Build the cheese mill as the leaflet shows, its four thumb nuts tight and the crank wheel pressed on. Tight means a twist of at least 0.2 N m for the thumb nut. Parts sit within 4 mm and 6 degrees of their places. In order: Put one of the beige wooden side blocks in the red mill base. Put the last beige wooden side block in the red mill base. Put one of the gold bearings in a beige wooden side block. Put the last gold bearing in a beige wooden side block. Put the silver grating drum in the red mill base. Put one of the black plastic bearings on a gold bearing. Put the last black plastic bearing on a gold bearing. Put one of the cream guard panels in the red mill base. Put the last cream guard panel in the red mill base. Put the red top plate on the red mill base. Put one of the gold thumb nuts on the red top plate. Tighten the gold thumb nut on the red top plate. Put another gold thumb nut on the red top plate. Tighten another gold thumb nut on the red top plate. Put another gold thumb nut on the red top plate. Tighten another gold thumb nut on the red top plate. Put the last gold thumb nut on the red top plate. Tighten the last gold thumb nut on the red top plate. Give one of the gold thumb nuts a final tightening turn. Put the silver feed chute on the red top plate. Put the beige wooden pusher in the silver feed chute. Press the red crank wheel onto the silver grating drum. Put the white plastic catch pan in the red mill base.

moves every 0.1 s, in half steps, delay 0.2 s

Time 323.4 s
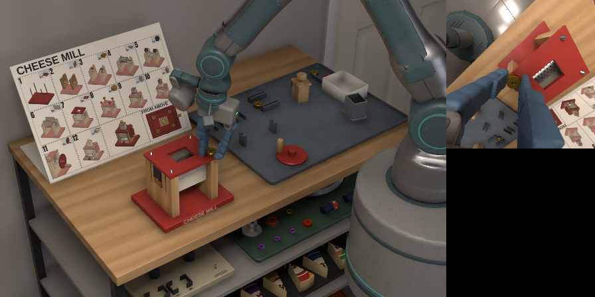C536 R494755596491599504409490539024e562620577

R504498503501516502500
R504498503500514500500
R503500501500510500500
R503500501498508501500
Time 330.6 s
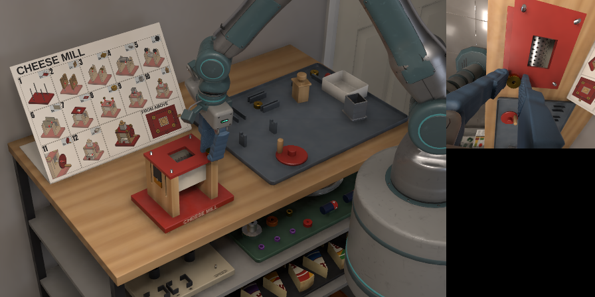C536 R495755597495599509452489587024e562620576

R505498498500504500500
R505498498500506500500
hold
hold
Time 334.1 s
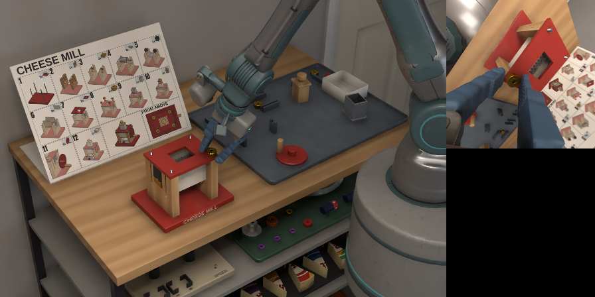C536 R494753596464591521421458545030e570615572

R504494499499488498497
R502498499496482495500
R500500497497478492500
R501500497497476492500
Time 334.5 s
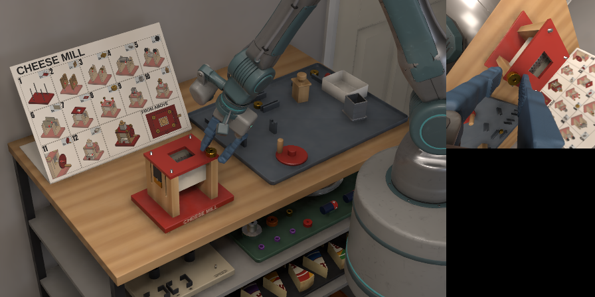C536 R495752596464591519419459541034e571615573

R501500494498474492500
R502500495496472493500
R501500493497466493500
R501500493499462492500
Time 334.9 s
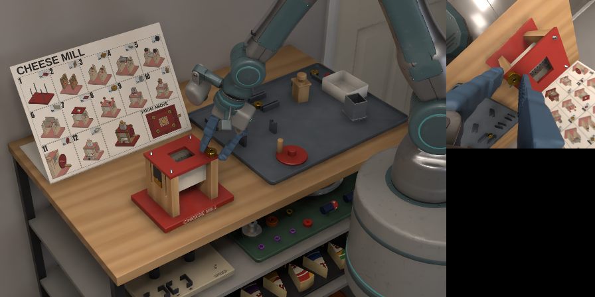C536 R494752596467594511410465527033e570615575

R502498493499462492500
R502498493499462494500
R503498495499462496500
R504498496500462498500
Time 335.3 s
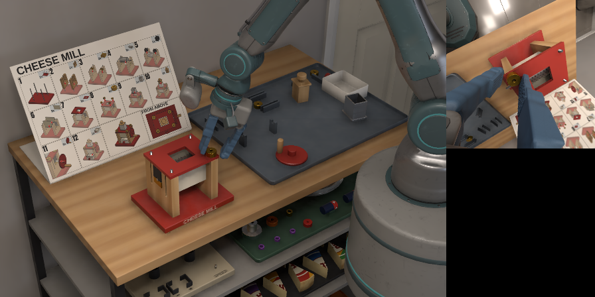C536 R494753595471596501404471504033e569616577

R502498494500462500500
R502498494500462502500
R505496494500462504500
R505494495497462506500
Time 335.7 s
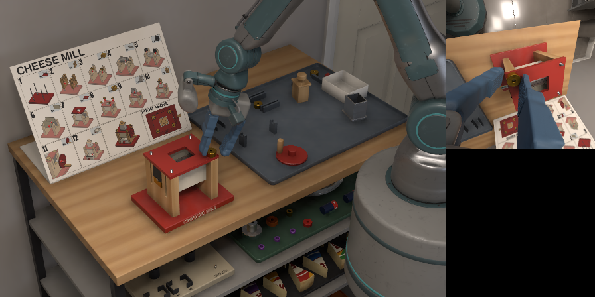C536 R494753593473596493407472478033e568617579

R505494497496462507500
R505496497495462509500
R506496496494462511500
R506494496493462510500
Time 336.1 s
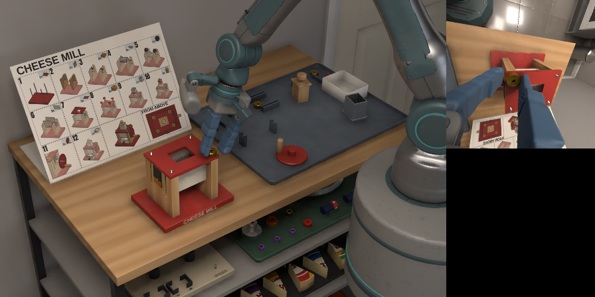C536 R494752593472595484417468454033e568617582

R506494497493462510500
R507498497492466509500
R507502497494478505500
R506504499
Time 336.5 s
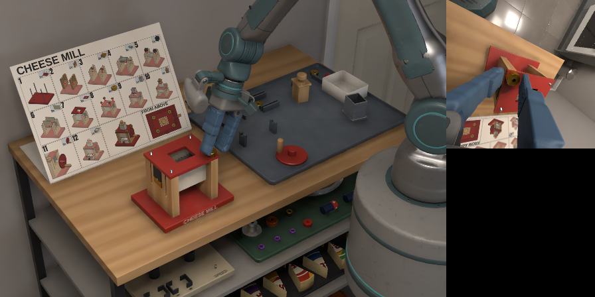C536 R495752592471592472435460435033e567619586

hold
hold
R503496500500500500500
hold
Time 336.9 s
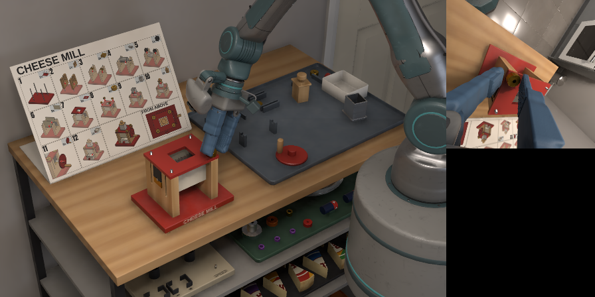C536 R495753592472590468440457432033e567620587

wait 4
R503500500
R503502500500500500493
R503502500
hold
hold
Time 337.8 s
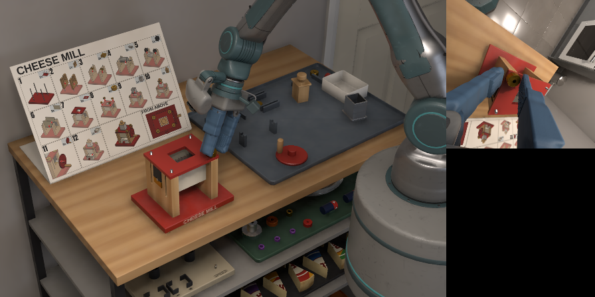C536 R495753592472590468440457432029e566620587

hold
R503500500500500500474
hold
R503498500
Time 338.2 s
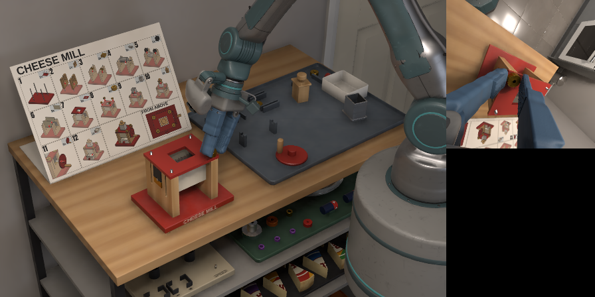C536 R495753592472590468440457432024e566620587

hold
hold
hold
hold
hold
R503500500
R501502498
R501504498
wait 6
R501504498502504501500
R501504498502508501500
R501504498500512500500
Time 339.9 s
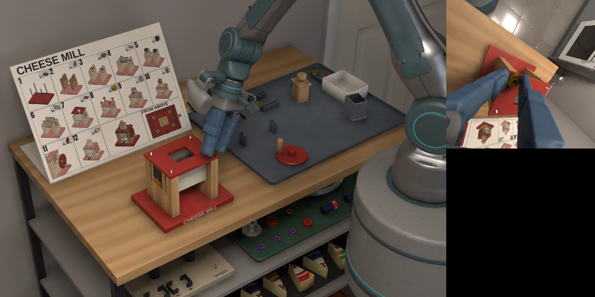C536 R495753592472590468440457432024e566620587

R501506498498512499500
R501504498500512500500
R501504498500512500500
R501504498500512500500
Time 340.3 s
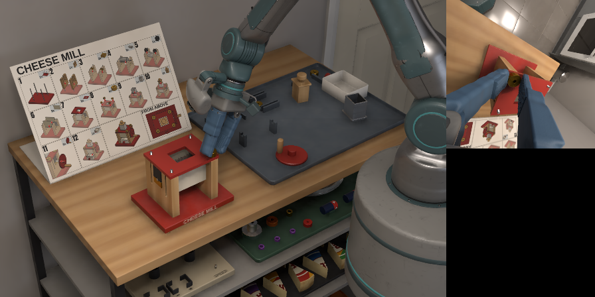C536 R495753592469590470435457437023e567619586

R501504498500512500500
R501504498500512500500
R501504498500512500500
R501504498500512500500
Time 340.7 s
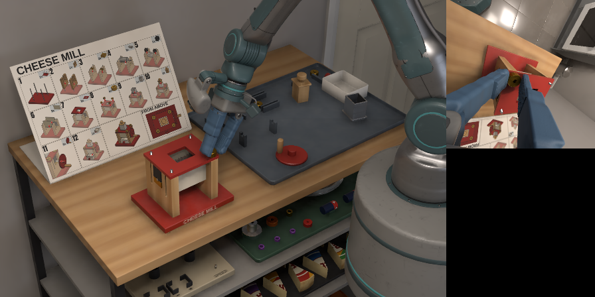C536 R495753592467590473431457442023e568619586

R501504498500512500500
R501504498498512499500
R501506498498512499500
hold
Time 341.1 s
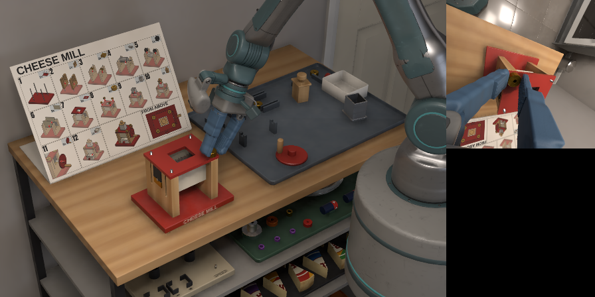C536 R494753593465590476426457448023e568618585

R501506498500506500500
R501506498500506500500
R501506498500506500500
R502504496500506500500
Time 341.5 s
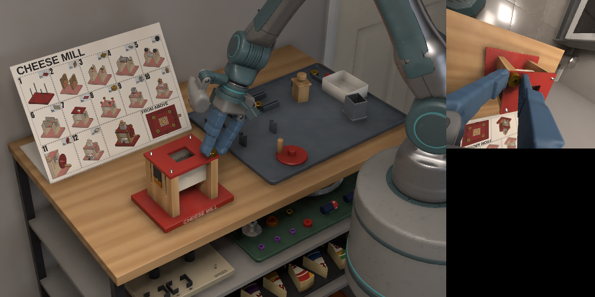C536 R494753593464590477424457451023e569618584

R502504496498506499500
R502504496498506499500
R502506496500506500500
R501506496500506500500
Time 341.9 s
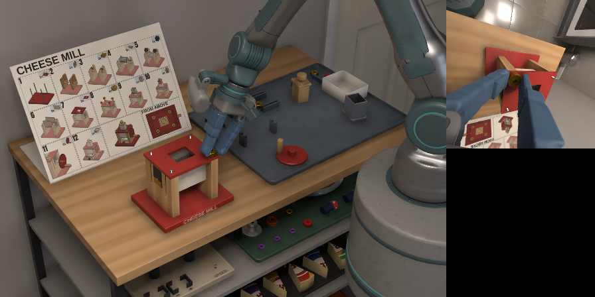C536 R494753593463590478422457454023e569618584

hold
R501506496498506499500
hold
R501504498500508500500
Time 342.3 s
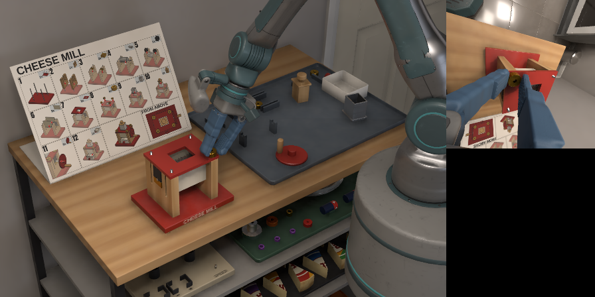C536 R494753593463590479421457455023e569617584

R501504498500512500500
hold
R501504498498506499500
R501504498498506499500
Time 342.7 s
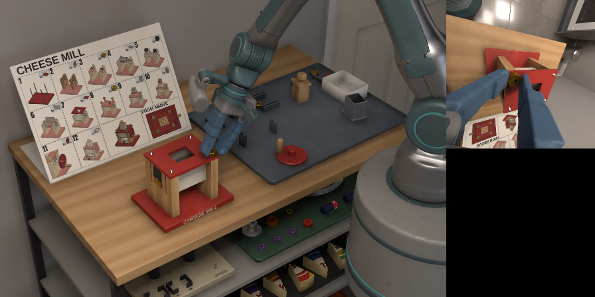C536 R494753593462590482419457460023e569617583

R501504496500506500500
R501504496500506500500
R501504496500506500500
R501504498498508499500
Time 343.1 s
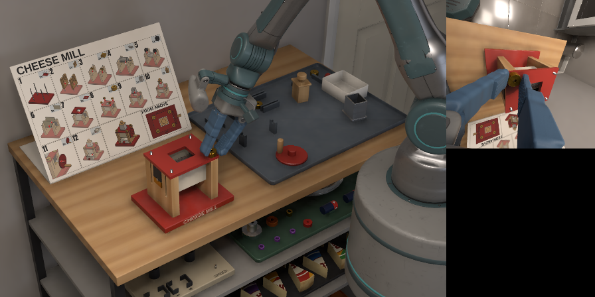C536 R494753593461590483418457462023e570617583

R501504498498510499500
R501504498500512500500
R500504498500514500500
R500504498500514500500
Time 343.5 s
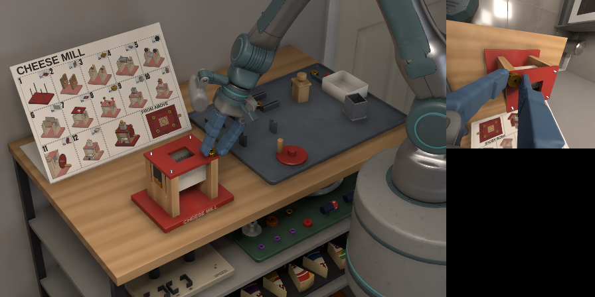C536 R494753593461591484416458466023e570617582

R500504498498512500500
R502504498500512500500
R502506498500512500500
hold
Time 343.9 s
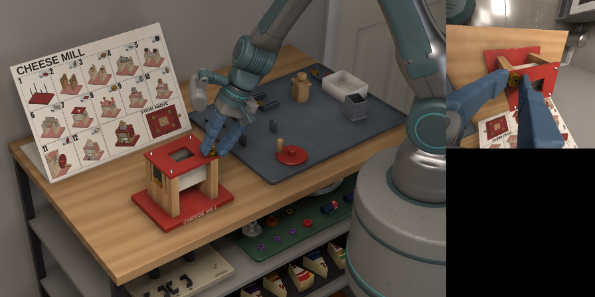C536 R494753594459591488413458474023e570616581

hold
R502506498498502500500
R502504498498504500500
hold
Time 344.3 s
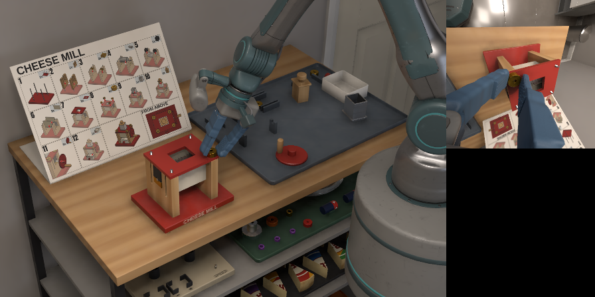C536 R494753594459590490412457477023e571616581

R502504498500502500500
hold
hold
R502504498500502500500
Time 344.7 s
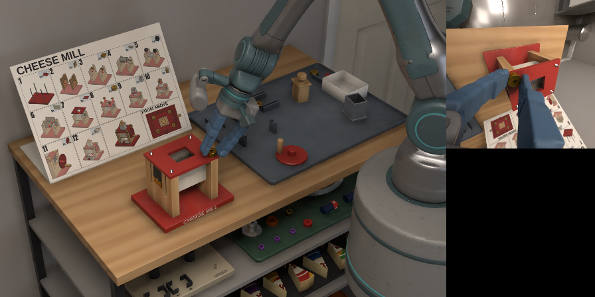C536 R494753594458590490412457479023e571616581

R502506498500504500500
hold
hold
R502506498500502500500
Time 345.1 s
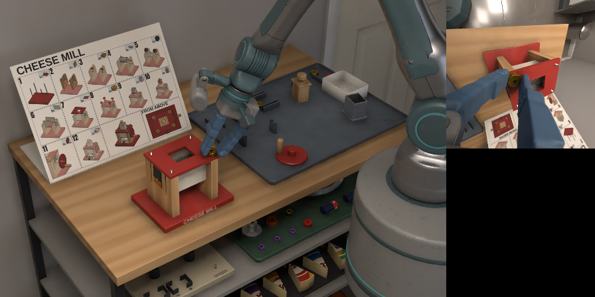C536 R494753594458590491412457480023e571616581

R502504498500504500500
hold
hold
R502504498498502500500
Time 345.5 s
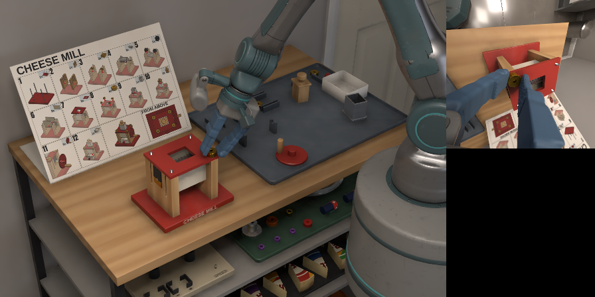C536 R494753594458590492412457481023e571616580

R502504498498504500500
hold
hold
R502504498500502500500
hold
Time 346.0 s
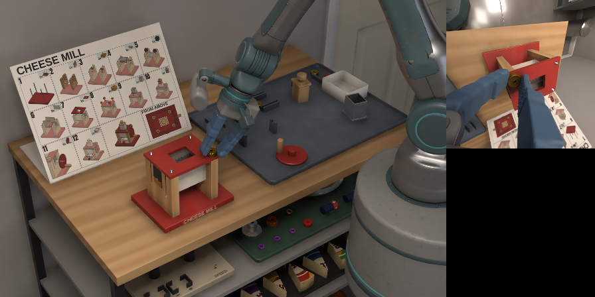C536 R494753594458590492411457483023e571616580

R502506498500502498500
hold
R502506498500502500500
hold
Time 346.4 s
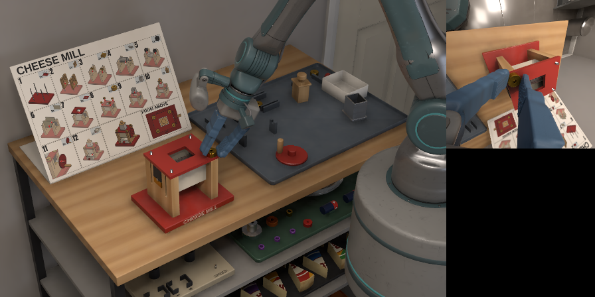C536 R494753594458590492411457484023e571616580

hold
hold
R502506498500502500500
hold
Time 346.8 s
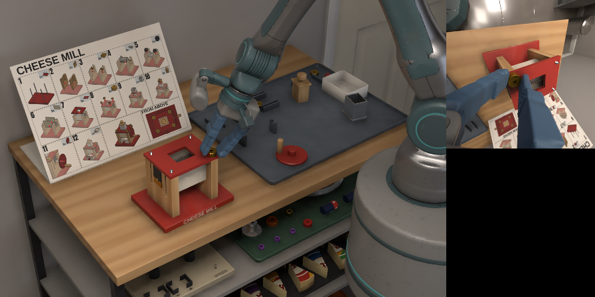C536 R494753594457590493411457484023e571616580

hold
R502506498500504498500
hold
R500506498
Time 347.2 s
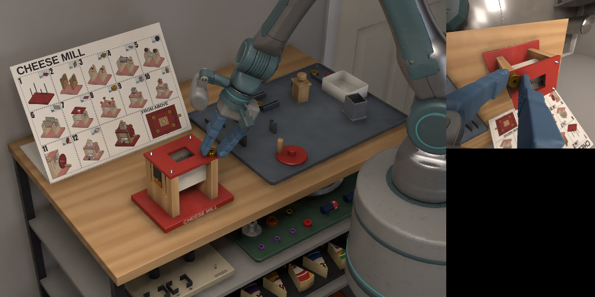C536 R494753594458590493411457486023e571616580

hold
hold
R500506498500502500500
R500506498500504500500
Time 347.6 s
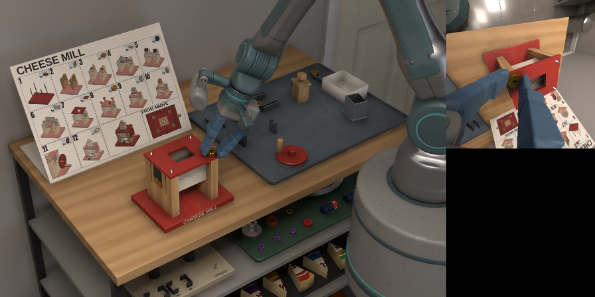C536 R494753594458590494411457486023e571616580

hold
hold
R500506498500502500500
R500504498500504500500
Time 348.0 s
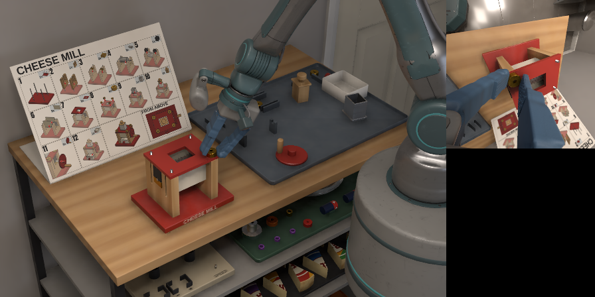C536 R494753594457590495411457488023e571616580

hold
hold
R500506500498502500500
R500506500498504500500
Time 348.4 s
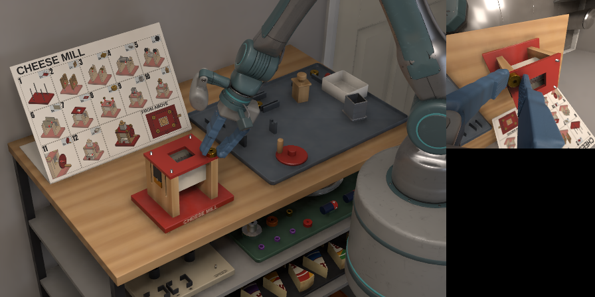C536 R494753594457590495410457489023e571616579

hold
hold
R500506500500502500500
R500506500500504500500
hold
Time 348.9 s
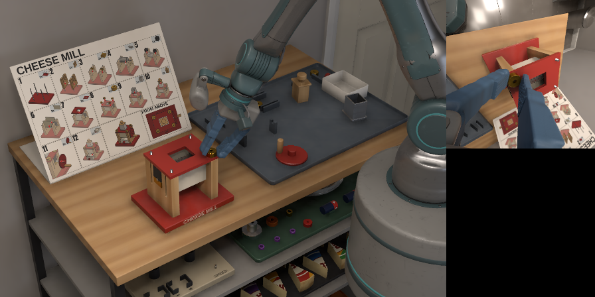C536 R494753594457590495410457491023e571616579

hold
R500506498500504500500
hold
R500506498500504498500
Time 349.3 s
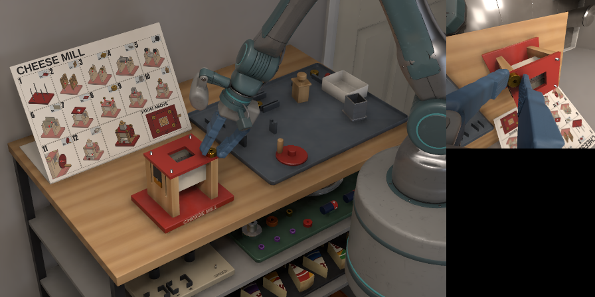C536 R494753594457590496410457492023e571616579

hold
hold
hold
R500506498500502500500
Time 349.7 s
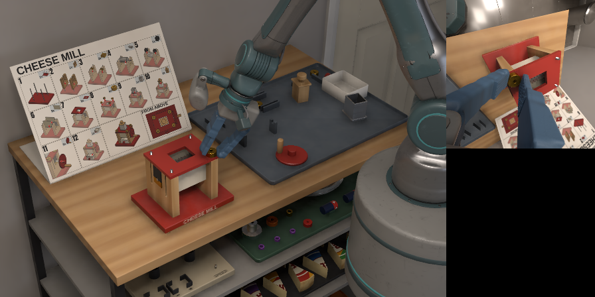C536 R494753594457590497410457493023e571616579

R500506498500504500500
hold
hold
hold
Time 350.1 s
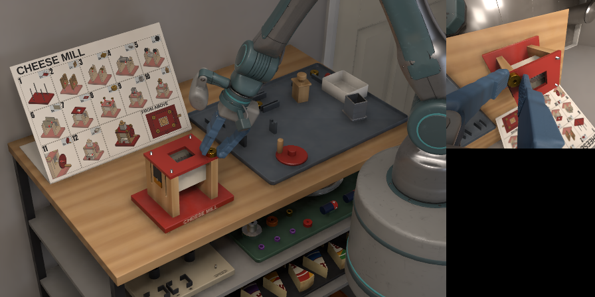C536 R494753594457590498410457494023e571615579

R500506500500504500500
hold
hold
R502504500498504500500
R502504500498506500500
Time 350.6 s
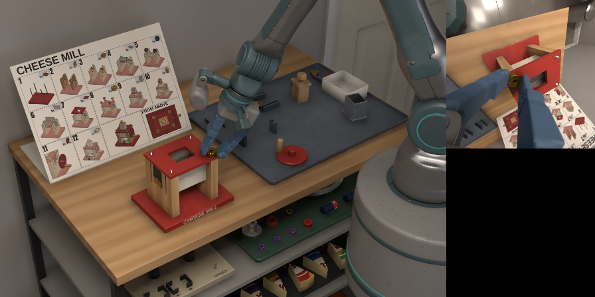C536 R494753594457590498410457495023e571615579

hold
hold
R502504498500504500500
hold
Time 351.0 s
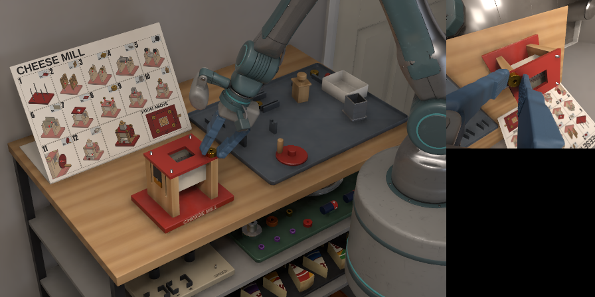C536 R494753594457590498410457497023e571615579

hold
R502504500500504500500
R502504500500506500500
hold
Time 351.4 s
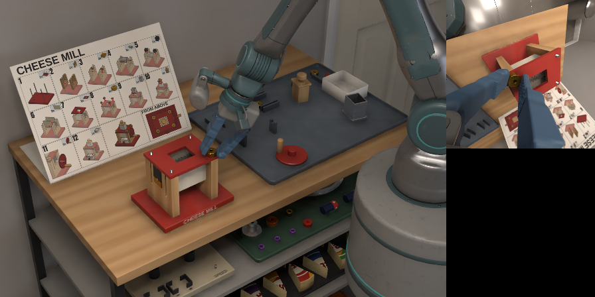C536 R494753595457590500410457499023e571615578

hold
hold
R500504498500504498500
hold
hold
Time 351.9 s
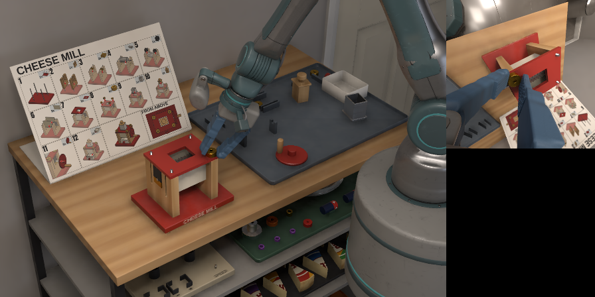C536 R494753595457590500410457500023e571615578

hold
R500504498498504500500
hold
R500504498500504500500
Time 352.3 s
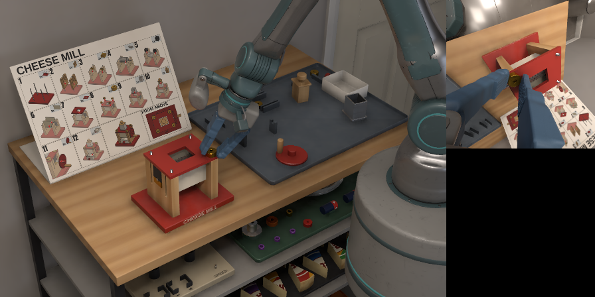C536 R494753595457590501410457501023e571615578

hold
hold
R500504498498504500500
hold
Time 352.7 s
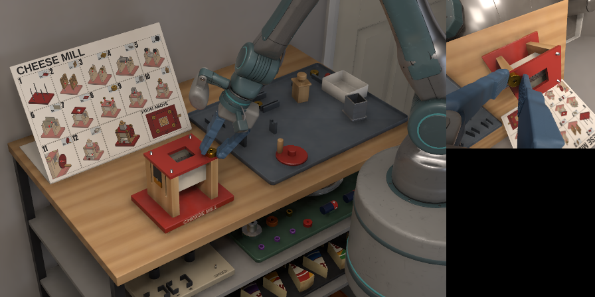C536 R494753595457590502410457502023e571615578

R500504498500504500500
hold
hold
R500504500498504500500
